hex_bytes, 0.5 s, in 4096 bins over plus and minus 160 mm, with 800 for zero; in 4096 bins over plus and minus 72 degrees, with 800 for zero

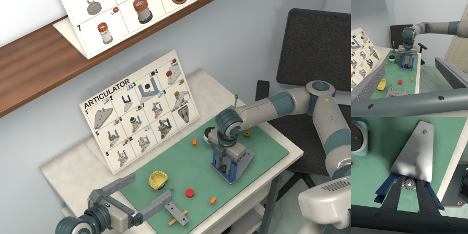R 145 1476 979, 0 100 0, 72 0 -69, 34. L -96 1174 716, 65 33 68, 75 -23 -62, 128. Camera 1522, -1 77 64, 100 2 0

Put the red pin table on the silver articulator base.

800806690800800800BB38018057FF800800800000
